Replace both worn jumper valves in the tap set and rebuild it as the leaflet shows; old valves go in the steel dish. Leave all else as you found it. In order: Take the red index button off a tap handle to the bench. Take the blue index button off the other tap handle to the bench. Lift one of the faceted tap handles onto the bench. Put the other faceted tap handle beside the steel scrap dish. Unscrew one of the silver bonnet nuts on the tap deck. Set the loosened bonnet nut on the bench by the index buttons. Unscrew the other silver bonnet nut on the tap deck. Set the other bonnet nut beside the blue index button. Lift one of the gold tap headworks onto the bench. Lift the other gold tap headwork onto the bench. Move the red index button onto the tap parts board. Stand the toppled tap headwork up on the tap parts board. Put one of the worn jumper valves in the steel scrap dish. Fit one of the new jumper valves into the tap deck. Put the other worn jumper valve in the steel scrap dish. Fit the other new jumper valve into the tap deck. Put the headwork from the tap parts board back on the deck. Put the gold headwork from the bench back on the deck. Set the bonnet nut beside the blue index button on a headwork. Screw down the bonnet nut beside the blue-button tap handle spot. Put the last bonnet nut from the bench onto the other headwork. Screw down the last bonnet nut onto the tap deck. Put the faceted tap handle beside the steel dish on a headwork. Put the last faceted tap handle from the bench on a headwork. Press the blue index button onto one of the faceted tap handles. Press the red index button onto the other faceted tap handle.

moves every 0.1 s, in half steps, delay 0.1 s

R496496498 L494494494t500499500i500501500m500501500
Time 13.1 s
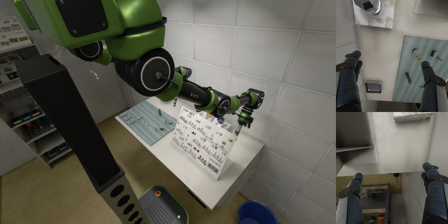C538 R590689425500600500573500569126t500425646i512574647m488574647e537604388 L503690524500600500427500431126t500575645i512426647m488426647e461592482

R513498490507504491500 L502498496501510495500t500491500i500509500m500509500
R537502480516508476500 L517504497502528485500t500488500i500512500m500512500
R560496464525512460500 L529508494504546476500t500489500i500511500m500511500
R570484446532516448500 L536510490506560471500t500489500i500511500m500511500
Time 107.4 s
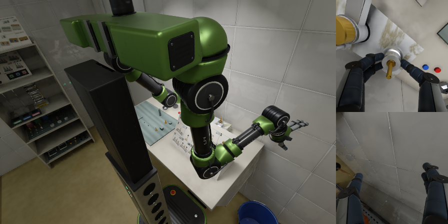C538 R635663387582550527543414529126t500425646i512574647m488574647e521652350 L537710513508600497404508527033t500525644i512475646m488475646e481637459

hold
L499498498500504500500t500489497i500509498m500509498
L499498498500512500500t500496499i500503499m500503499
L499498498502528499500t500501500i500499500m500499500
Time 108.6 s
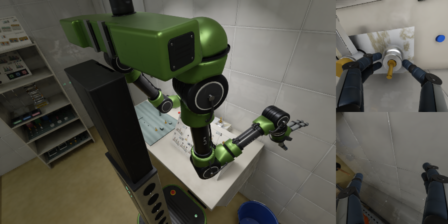C538 R635663387582550527543414529126t500425646i512574647m488574647e522652350 L538710513504599490459510591044t500531645i512470647m488470646e473643452

L498498501503630498500t500501501
L500498500503616498500m500499500
L501498502503594498500
L499498503503562498500
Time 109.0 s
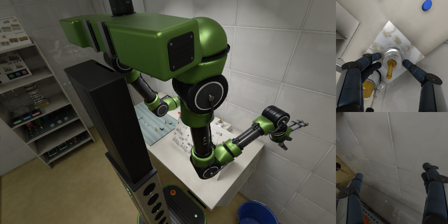C538 R635663387582550527543414529126t500425646i512574647m488574647e522652350 L538710512497599490526510596046t500532645i512469647m488469646e466646448

hold
hold
hold
hold
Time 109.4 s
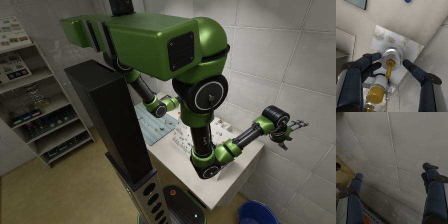C538 R635663387582550527543414529126t500425646i512574647m488574647e522652350 L538710513496600493551509586046t500532646i512469647m488469646e464647448

hold
Lt500495500i500504500m500504500
Li500505500
Lt500495500m500505500
Lt500494500i500505500m500504500
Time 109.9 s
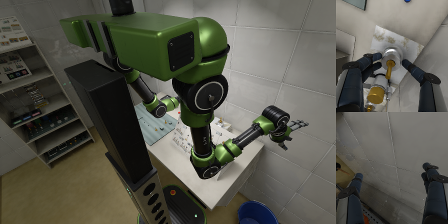C538 R635663387582550527543414529126t500425646i512574647m488574647e522652350 L538710513496600493551509585041t500529646i512471647m488471646e464647448

Lt500495500i500505500m500504500
Lt500497499i500502500m500501500
Lt500492497i500506498m500506498
Lt500486495i500511497m500511497
L499498498500498500500t500484494i500513496m500512496
L497496499500482500500t500484495m500512497
L497496499498458501500
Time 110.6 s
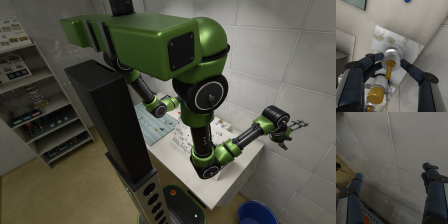C538 R635663387582550527543414529126t500425646i512574647m488574647e522652350 L538710513496600493551509586033t500525645i512475646m488474646e464647448

L496494498498426501500m500512497
L496496498500400500500
L496496498500380500500
L495496499501370502500
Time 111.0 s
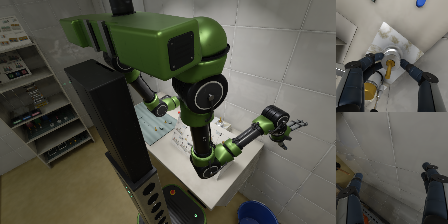C538 R635663387582550527543414529126t500425646i512574647m488574647e522652350 L537710513498600490523510597033t500525645i512475646m488475646e466646448

L495494496501364502500
L495494496501362502500
L495494496501362502500
L495492496499364503500
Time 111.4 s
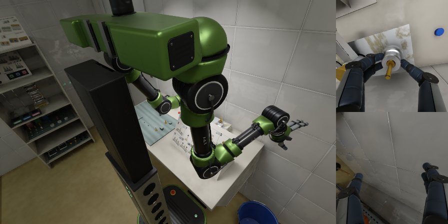C538 R635663387582550527543414529126t500425646i512574647m488574647e521652350 L537710513505600491455510589033t500525645i512475646m488475646e472643452

L496492498499380503500
L498492497499402503500
L498494497499434503500
hold
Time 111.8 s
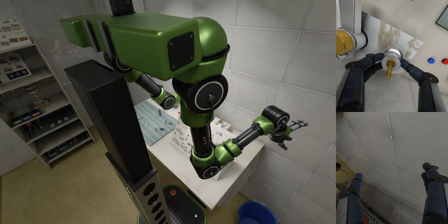C538 R635663387582550527543414529126t500425646i512574647m488574647e521652350 L537709513509600496410510542033t500525645i512475646m488475646e479638457

hold
hold
L497498499
hold
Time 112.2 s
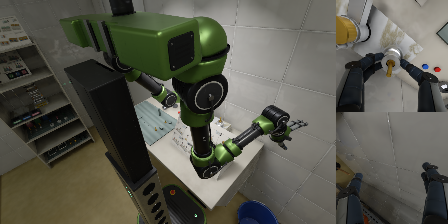C538 R635663387582550527543414529126t500425646i512574647m488574647e521652350 L537709513508600497404509528033t500525645i512475646m488475646e480637458

L497498499500502500500
L497498499500516500500
L499496498502534499500
L500496500502560499500
L498494501502578499500
